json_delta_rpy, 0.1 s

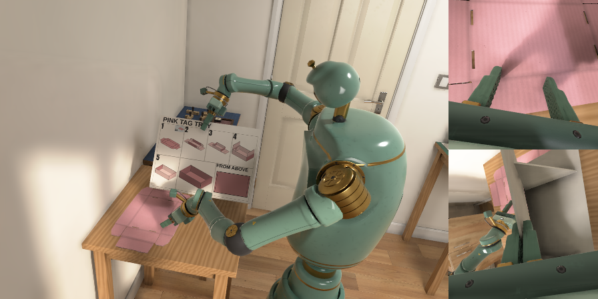R 521 -276 325, 36 47 -81, -1 -86 -50, 3. L 592 -40 18, 64 -24 -73, -35 -94 0, 60. Base. Camera 291 999 910, 10 -88 -46, -98 -15 9

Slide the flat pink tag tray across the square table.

{"right": {"grip": 0.00}, "left": {"position": {"x": -19.6, "y": 5.7, "z": 0.0}}}
